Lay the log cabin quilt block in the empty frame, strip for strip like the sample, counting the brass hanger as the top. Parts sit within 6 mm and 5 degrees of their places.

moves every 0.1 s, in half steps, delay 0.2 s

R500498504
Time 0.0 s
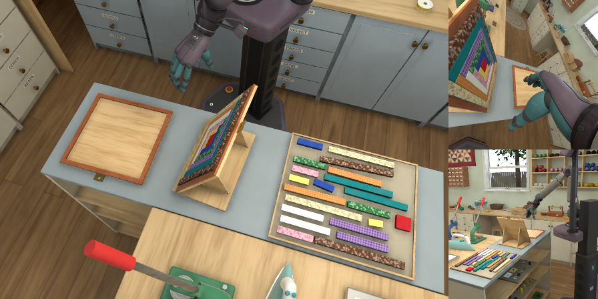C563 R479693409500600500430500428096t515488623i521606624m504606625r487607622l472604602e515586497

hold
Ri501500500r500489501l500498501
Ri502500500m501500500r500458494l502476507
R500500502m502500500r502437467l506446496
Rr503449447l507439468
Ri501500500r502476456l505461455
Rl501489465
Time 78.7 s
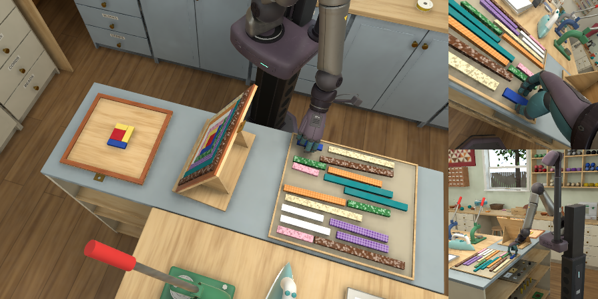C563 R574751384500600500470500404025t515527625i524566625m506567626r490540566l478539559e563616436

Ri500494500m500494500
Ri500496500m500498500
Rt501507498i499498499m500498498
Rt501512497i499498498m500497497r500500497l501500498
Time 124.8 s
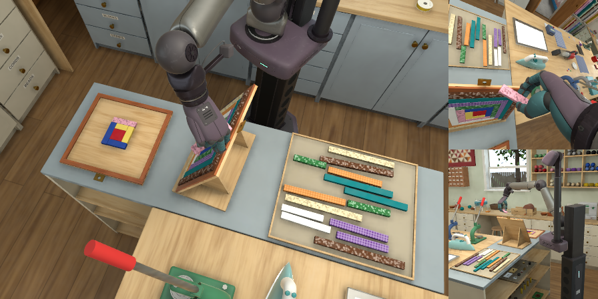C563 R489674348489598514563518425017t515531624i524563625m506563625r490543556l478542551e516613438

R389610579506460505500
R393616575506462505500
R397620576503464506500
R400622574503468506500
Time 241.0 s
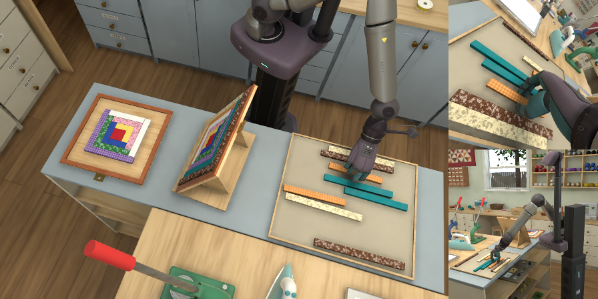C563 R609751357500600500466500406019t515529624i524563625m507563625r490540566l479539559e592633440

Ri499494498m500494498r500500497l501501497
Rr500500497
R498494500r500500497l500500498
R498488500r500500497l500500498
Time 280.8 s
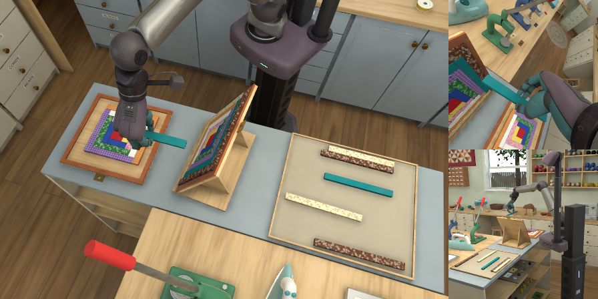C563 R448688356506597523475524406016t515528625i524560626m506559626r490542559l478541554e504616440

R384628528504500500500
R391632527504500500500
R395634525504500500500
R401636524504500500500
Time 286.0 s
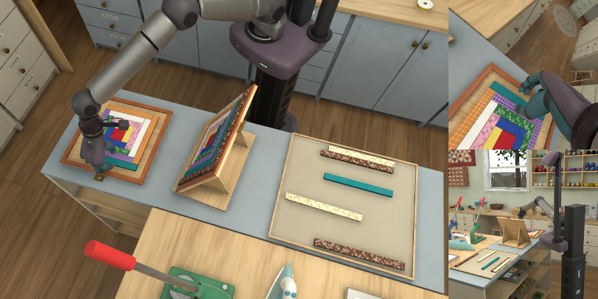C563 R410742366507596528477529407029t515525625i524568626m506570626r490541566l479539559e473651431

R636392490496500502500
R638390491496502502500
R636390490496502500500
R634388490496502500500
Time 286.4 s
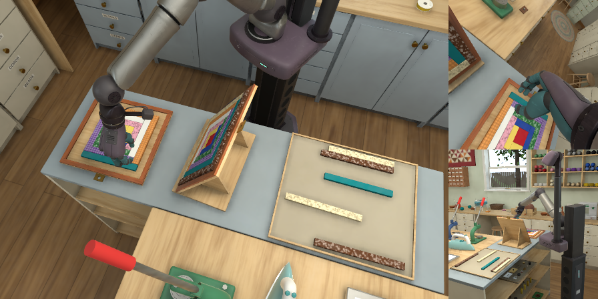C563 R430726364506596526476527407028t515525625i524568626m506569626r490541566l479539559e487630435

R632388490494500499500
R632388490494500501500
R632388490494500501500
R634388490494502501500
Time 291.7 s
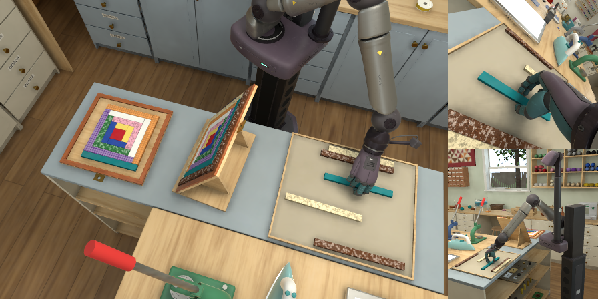C563 R609751347500600500471500404028t515525625i524568626m506569626r490541566l479539559e585635429

Rt500501500i500496500m500494500
Rt500504499i499497499m500498499
Rt501509497i499496498m500497498r500500499l500500499
Rt501515496i499495498m500496497r500500497l501500497
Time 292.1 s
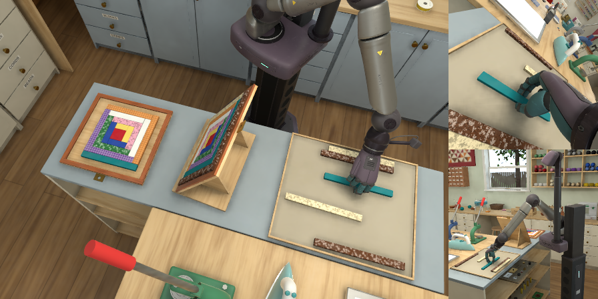C563 R609751347500600500471500404019t515529625i524563626m506563626r490541566l479539559e585635429

hold
Ri499494499m499494498r500500497l501501497
Rt501512496i499493498r500500497l501500498
Rl500500498
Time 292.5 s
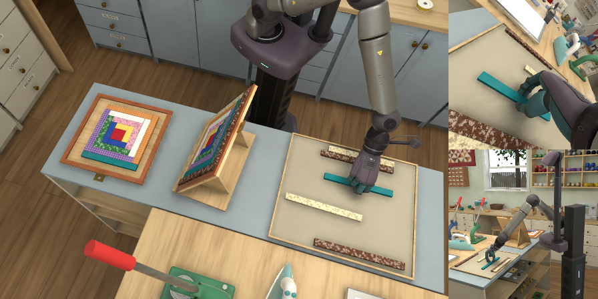C563 R609751347500600500471500404017t515531625i524563625m507563625r490541563l479539557e585635429

Rr500500497l500500498
hold
Rm500495498r500501497l500501498
hold
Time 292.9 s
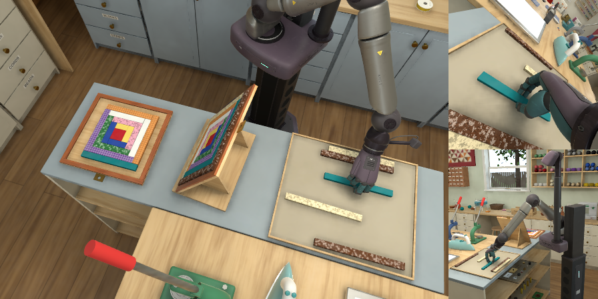C563 R609751347500600500471500404017t515531624i524562625m506563625r490540560l479540554e585635429

R498494502
R498488502r500501498l500501498
R498474502
R500456502
R500442502
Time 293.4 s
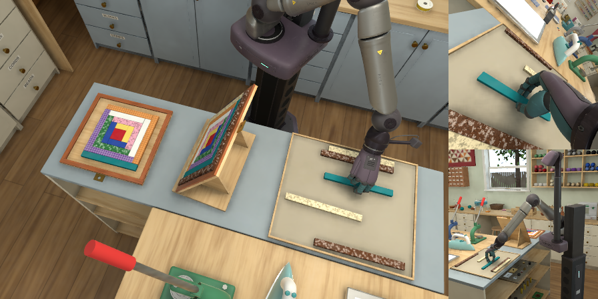C563 R609750347500600500471500404017t515531624i524562625m506563625r490542557l478541552e585635429

R500436502
R500446502
hold
hold
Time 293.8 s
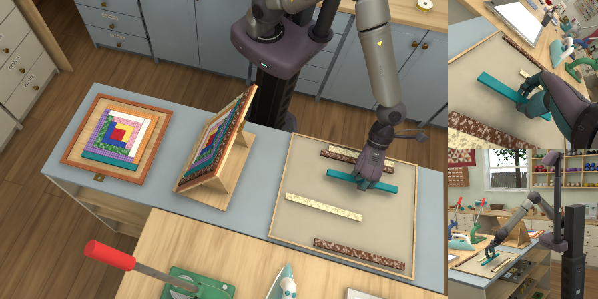C563 R609741347500600500471500404017t515531624i524562625m506563625r490542556l478542551e581630431

hold
hold
R481480504500502500500
R463460508502506500500
R436432511502512500500
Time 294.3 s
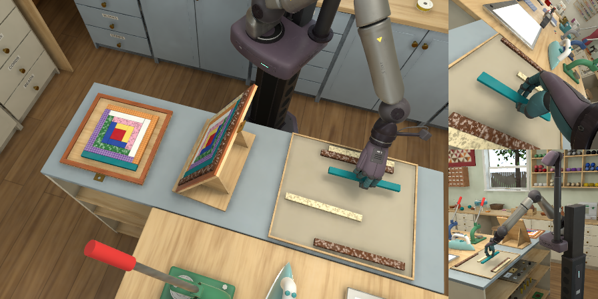C563 R609738347500600500471500404017t515531624i524562625m506563625r490542556l478542551e579628432

R418412515502516498500
R400392517502522498500
R385380520502526498500
R377374521504532498500
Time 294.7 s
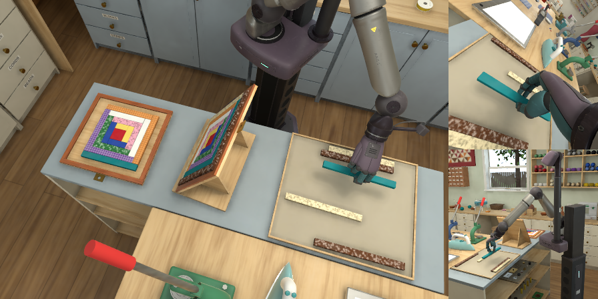C563 R601729349500600501466501406017t515531624i524562625m506563625r490542556l478542551e573621435

R373374523504534498500
R371376522504538498500
R369378524504540500500
R366382526504542498500
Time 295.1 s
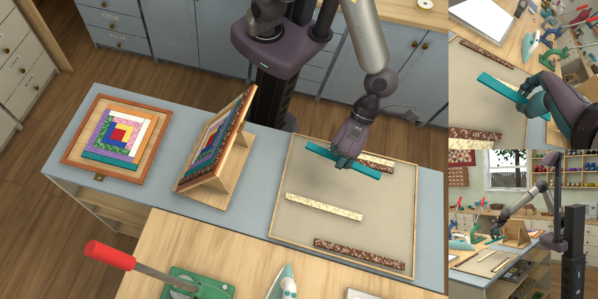C563 R582710352502600502451503413017t515531624i524562625m506563625r490542556l478542551e560610445

R364384528504544498500
R360390529504546498500
R356396531504546498500
R348406532504546496500
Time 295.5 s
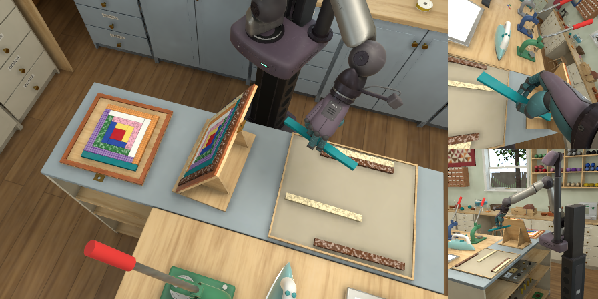C563 R560690355504600503432505427017t515531624i524562625m506563625r490542556l478542551e550604455

R343416536502544496500
R337432539502544496500
R333450543502544496500
R330474544502542496500
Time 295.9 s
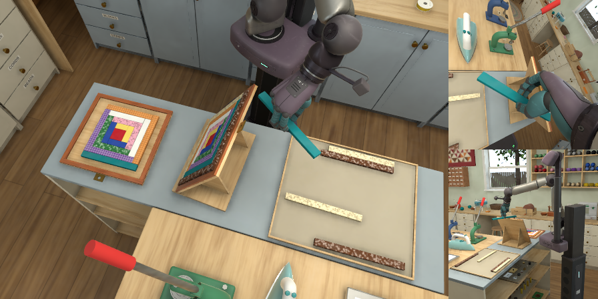C563 R536674360507600504416508447017t515531624i524562625m506563625r490542556l478542551e543602462

R328494546503542494500
R328516548503540494500
R330534548503538494500
R336552547501536494500
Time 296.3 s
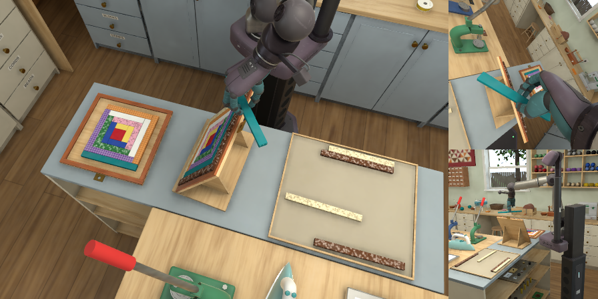C563 R509669367510599503406511469017t515531624i524562625m506563625r490542556l478542551e540601464

R340566547501534494500
R344576548499530494500e479516437
R346584546499528494500
R348588546499526492500
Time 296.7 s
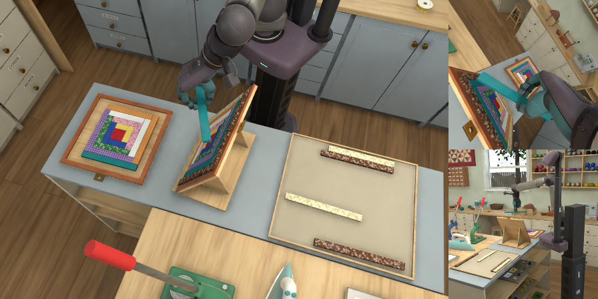C563 R482676374515599502402515489017t515531624i524562625m506563625r490542556l478542551e537602458

R350592546499524492500
R352594547499522492500
R354598545499520494500
R356600545499520494500
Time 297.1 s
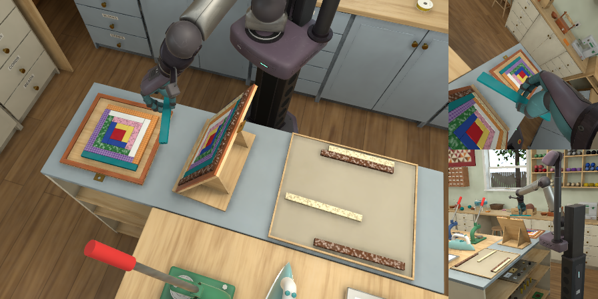C563 R457690380520598499402520504017t515531624i524562625m506563625r490542556l478542551e530607446

R359602543499518494500
R359602543497516494500
R359602541496512496500
R359602541496512496500
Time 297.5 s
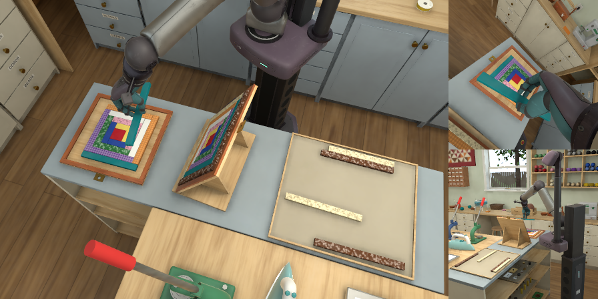C563 R433707387524597496404524515017t515531624i524562625m506563625r490542556l478542551e515615434

R361602542498510496500
R363602540498510498500
R367598538498508498500
R382588534
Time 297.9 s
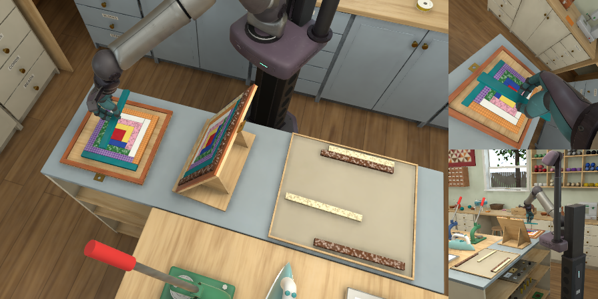C563 R410724394527596494406528522017t515531624i524562625m506563625r490542556l478542551e495629428

R399574527498504500500
R423556522498504500500
R444540514
R469524509
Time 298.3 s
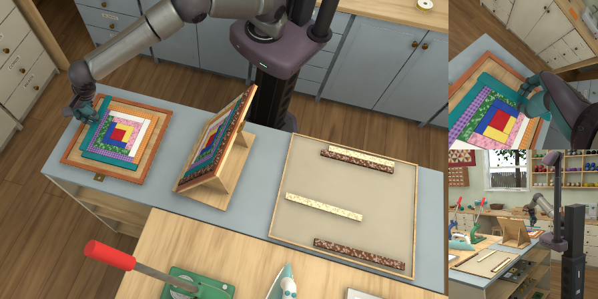C563 R389739399528596492408529525017t515531624i524562625m506563625r490542556l478542551e477646429

hold
hold
hold
hold
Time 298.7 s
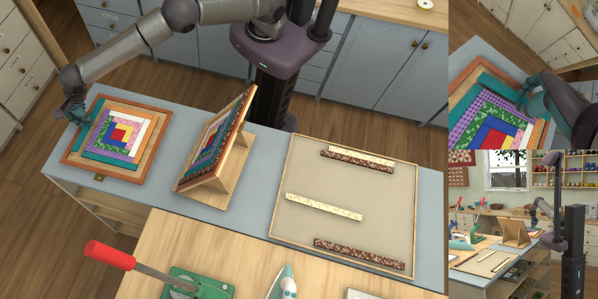C563 R382745401529595492408530526017t515531624i524562625m506563625r490542556l478542551e471655430

hold
hold
R502496500
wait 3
R502512500
R504526500
R504532500
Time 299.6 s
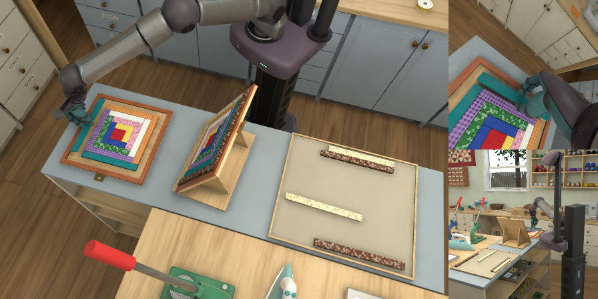C563 R382744401528596491408530526017t515531624i524562625m506563625r490542556l478542551e471655430

R504526500
hold
R506506501
R506500501
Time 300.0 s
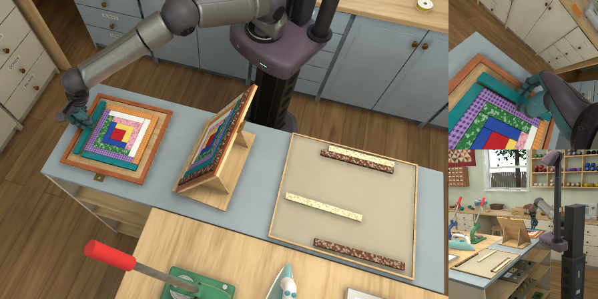C563 R382749401528596491408530526017t515531624i524562625m506563625r490542556l478542551e471657430

R508500501t501509498i499495499m500496498r500501500
Rt500503499i500498499m500499499
Rt500499500i500501500m500501500r500499500
Rt500497500i500503500m500503500r500499500
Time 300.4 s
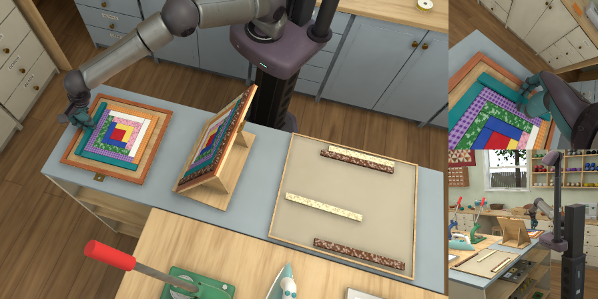C563 R383750400528596491408530526017t515530624i524562625m506563625r490542556l478542551e471657429

Rt500497500i500504500m500504500
hold
Ri500502500r500499502l500499501
Rr500498503
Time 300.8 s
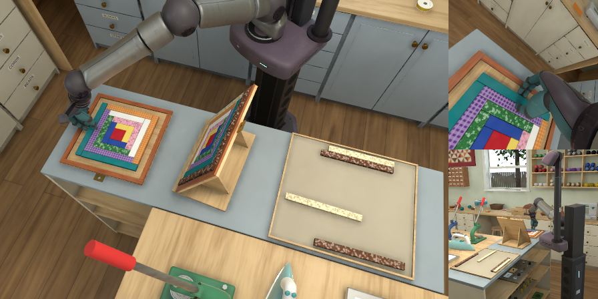C563 R383750400528596491408530526023t515528624i524565625m506566625r490542556l478542551e471656429

Rr500499502l500499501
Rr500500502l500500501
Rm500501501l501500502
Rm500502501
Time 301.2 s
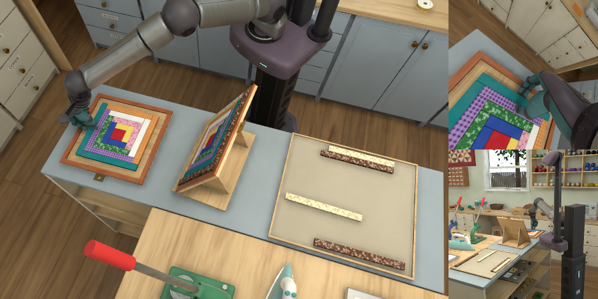C563 R383750400528596491408530526025t514526624i524567625m506567625r491540559l478540552e471656429

Rr500500501
Rl500500501
hold
hold
Rm500502500
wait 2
R502488502
R504476502t500498500i500502500m500504501r500500502l500500501
R520464500r500500503l501499503
R543456496500498500500m500501500r499501503l501498503
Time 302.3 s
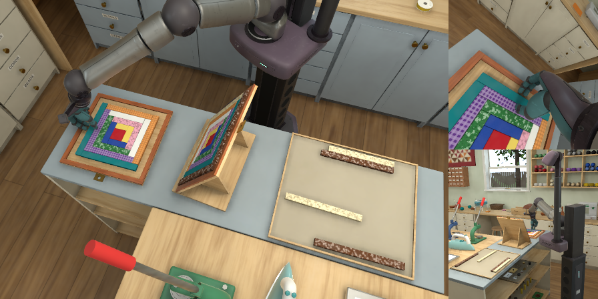C563 R383749401528596491408530526026t514526624i524567625m506568625r491540560l478540554e471656429

R573444492500494502500t501499500r500500502l501499503
R600430488500490502500m500499499r500500502l500500502
R624416485502486502500r500500502
R638408485502482502500l500500501
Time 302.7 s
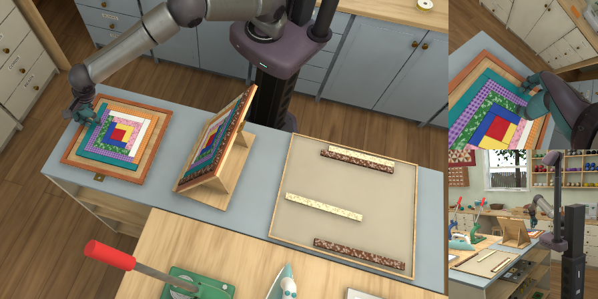C563 R390742400528596492408529525030t515524624i524569625m506570626r490541564l479539558e476648429

R647404483502478504500l500500501
R648402486502476504500
R649400484502476504500
R649400484502474502500
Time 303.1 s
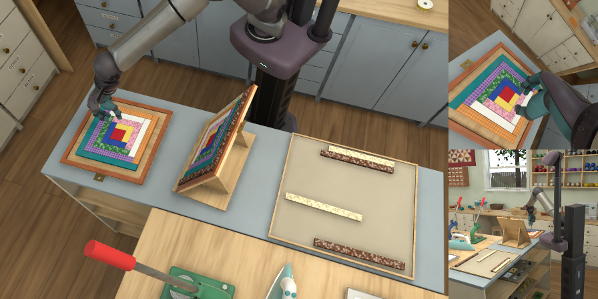C563 R412727397526596495405527515030t515524624i524569625m506570625r490541565l479539559e494629429

R649400484502472504500
R649402484500470504500
R651402484500468504500
R650402486500468504500
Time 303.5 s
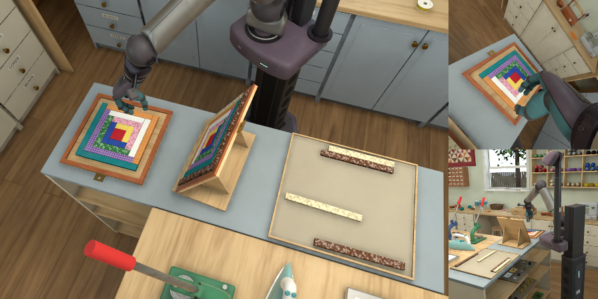C563 R437711394524597499403524501030t515524624i524569625m506570625r490541566l479539559e514613438

R650404486502466504500
R651404484499466506500
R653408484499464506500
R655410484499464506500
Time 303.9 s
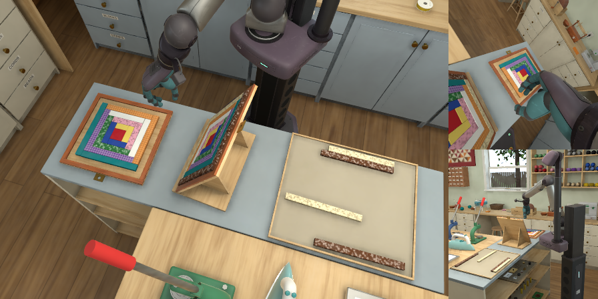C563 R461695391520598503404521483030t515524624i524569625m506570625r490541566l479539559e530603455

R657416484499464506500
R659420483497464506500
R665434481497464506500
R669448482498462504500
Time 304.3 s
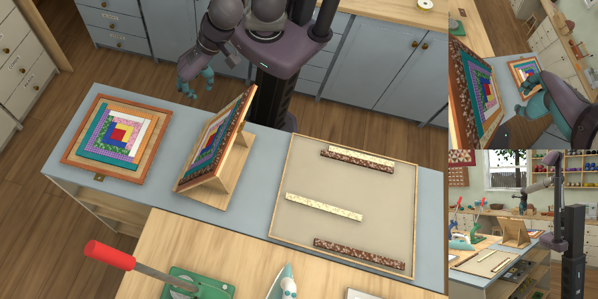C563 R487681388515599506408517463030t515524624i524569625m506570625r490541566l479539559e536600474

R673474482498462504500
R671502482498462504500
R667534484495464506500
R660562485495464506500
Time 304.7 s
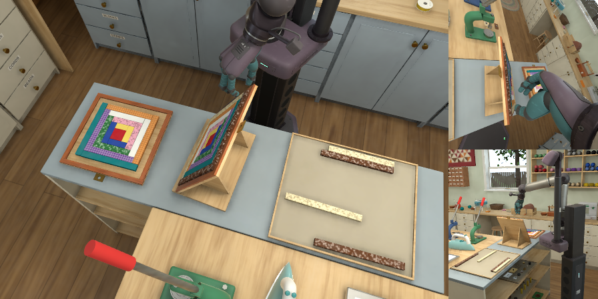C563 R514674385511599507418513445030t515524624i524569625m506570625r490541566l479539559e535600485

R652584486496464504500
R646598487496466504500
R640608487496466502500
R638612489494466501500
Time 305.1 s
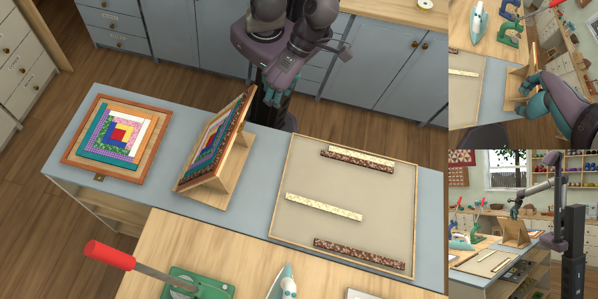C563 R540684382506600507430509429030t515524624i524569625m506570625r490541566l479539559e535600482

R636612488494468501500
R636612488494470501500
R636612488494472501500
R636612488496472502500e585536400
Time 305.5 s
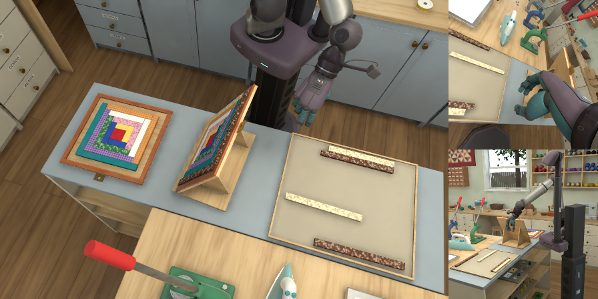C563 R563702379503600505445505417030t515524624i524569625m506570625r490541566l479539559e540600469

R636612488496474502500e597546406
R636608486496476502500
R636606486494478499500
R632600488496480500500
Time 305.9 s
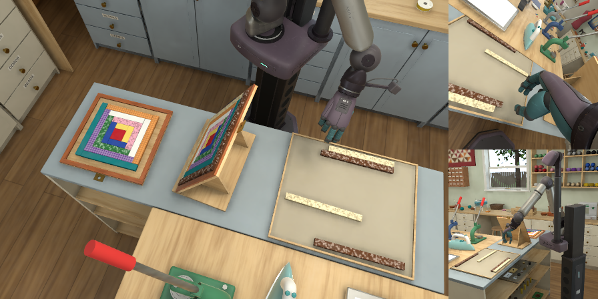C563 R586721376501600503458503409030t515524624i524569625m506570625r490541566l479539559e552605453

R618588490496484500500
R602574491496488500500
R577556492496492500500
R557540494
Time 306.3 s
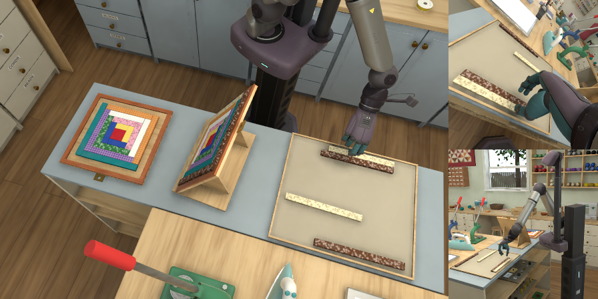C563 R607737374500600501468501405030t515524624i524569625m506570625r490541566l479539559e569616440

R534524498
hold
hold
hold
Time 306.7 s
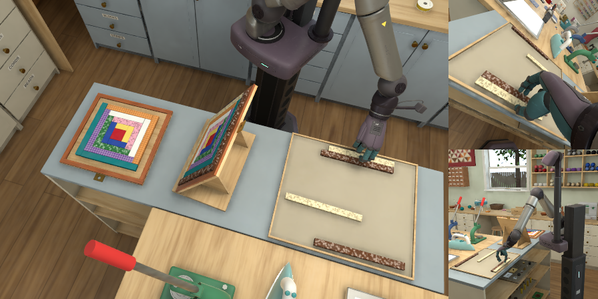C563 R616744373500600500471500404030t515524624i524569625m506570625r490541566l479539559e578623436

hold
R498498502500498500500
R498498500498498500500
R493502489490500503500
R490504479479500506500
